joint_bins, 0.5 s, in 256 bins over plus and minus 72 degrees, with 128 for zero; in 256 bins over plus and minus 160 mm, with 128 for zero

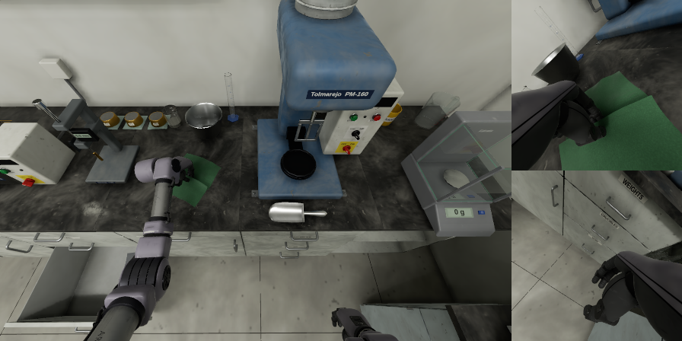R joints -46 0 132 0 -74 0, 132 -269 757, -43 0 -90, 90 0 -43, 41, tips 15 19 124, 23 75 125, 5 75 125, -11 40 66, -27 38 59. L joints 36 6 61 22 -64 -28, 669 286 835, 0 0 -100, -93 37 0, 4, tips 15 -34 125, 21 -53 126, 5 -53 126, -11 -40 66, -27 -38 59. Torso joints 470. Base. Head 0 57. Camera 230 0 1570, 54 0 -84, 0 -100 0

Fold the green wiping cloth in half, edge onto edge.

128 128 128 128 128 128 111 128 128 128 128 128 128 128 128 128 128 128 128 128 128 128 128 128 129 128 128 128 0 132 97 112 126 145 120 128 144 119 128 127 126 128 128 126 128 128 128 128 128 128
